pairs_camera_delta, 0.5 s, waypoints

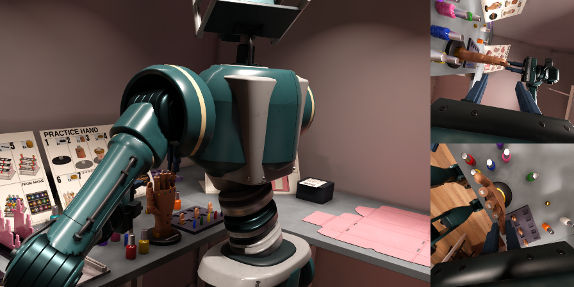R -124 71 1275, -7 98 18, -65 -18 74, 14. L -196 133 1088, 26 -16 95, 7 -98 -18, 56. Base. Camera 527, 7 -98 -18

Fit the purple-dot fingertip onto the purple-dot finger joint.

R: position x=+1 y=+7 z=+2 rotation rx=+0.2 ry=+0.0 rz=+0.0 grip=-7 | L: position x=+0 y=+0 z=+0
